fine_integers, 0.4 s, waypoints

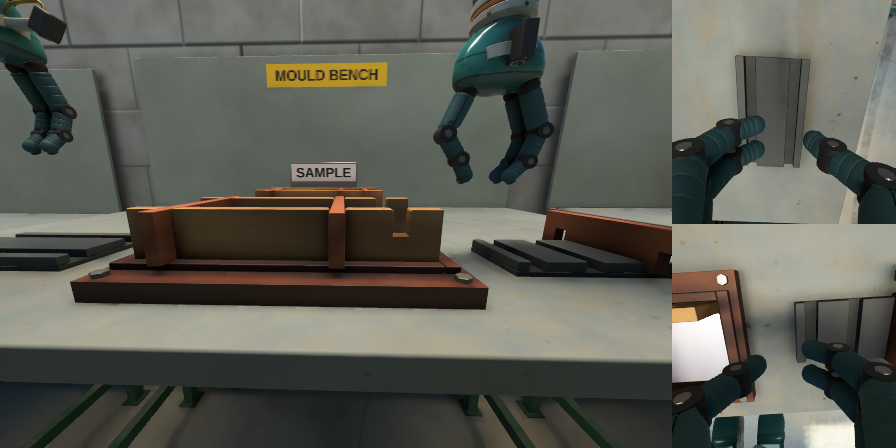R 474 -170 116, 1 -2 -100, -1 -100 2, 29, tips 0 -23 145, 12 22 146, -12 22 147. L 457 395 153, 0 0 -100, -100 0 0, 31, tips 0 25 145, 12 -24 147, -12 -24 147. Base. Camera 188 3 107, 98 3 -20, 3 -100 0
47439,-16951,11555,31234,-106,107,2865,0,-2326,14489,1152,2249,14645,-1151,2250,14650,45732,39523,15312,-22172,22217,-3,3132,0,2467,14531,1152,-2374,14674,-1152,-2376,14677,0,0,0

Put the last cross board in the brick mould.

49170,-33146,9580,31389,-82,71,2861,0,-2326,14589,1152,2261,14639,-1151,2283,14644,45720,39539,15327,-22170,22214,7,3109,0,2422,14524,1151,-2350,14665,-1151,-2351,14669,1,6,3
